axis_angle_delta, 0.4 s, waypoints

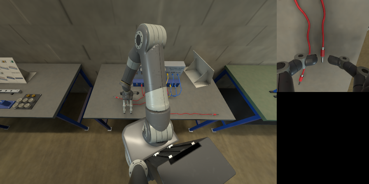R 440 40 872, -4 2 -100, -91 41 5, 23, tips 0 -24 158, 30 125 157, 0 22 160, -30 125 156. Base. Head -24 56. Camera 4 128 1698, 51 -22 -83, -40 -91 0

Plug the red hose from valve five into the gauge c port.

position: -0.2 0.0 -3.1; gripper: 1.1; thumb: 0.0 0.6 -0.2; index: 0.0 -0.3 0.2; middle: 0.0 -0.9 -0.3; ring: 0.0 -0.3 0.3
base: 0.0 0.0 0.0
